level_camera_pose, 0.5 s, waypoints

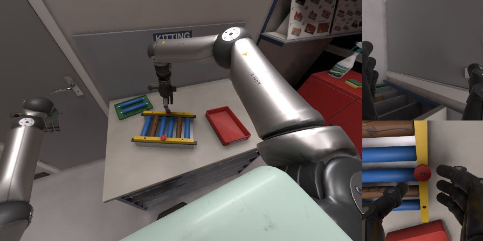R -80 485 543, 0 100 -1, 2 1 100, 39, tips 0 -29 145, 23 27 146, 0 27 146, -23 27 146. L -683 465 428, -64 66 38, -16 -61 78, 126, tips 0 76 145, 23 -74 147, 0 -74 147, -23 -74 147. Base. Head -23 49. Camera 1479, 0 75 66, 100 0 0
R480621386500600499502501600039t500500500i500500500m500500500r500500500 L329616357436566538484439578126t500500500i500500500m500500500r500500500 B500500500 E500500

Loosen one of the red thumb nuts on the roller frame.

R480621386500600499502501600040 L354599385448552568537442572126
